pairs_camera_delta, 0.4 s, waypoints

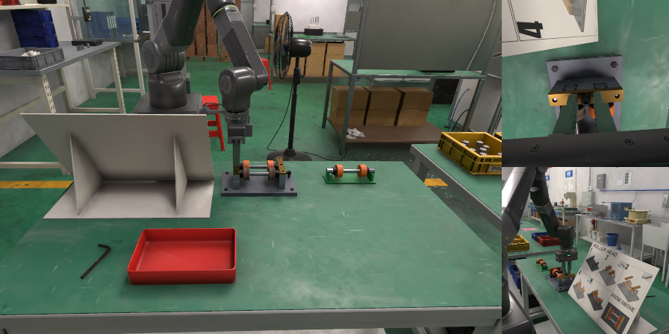R -42 -22 942, -2 89 46, -5 -46 89, 20. Base. Camera 504, 2 -89 -46

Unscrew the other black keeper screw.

position x=+0 y=+0 z=+0 rotation rx=-1.0 ry=+48.5 rz=+25.4 | base forward=+0 left=+0 turn_left=+0.0
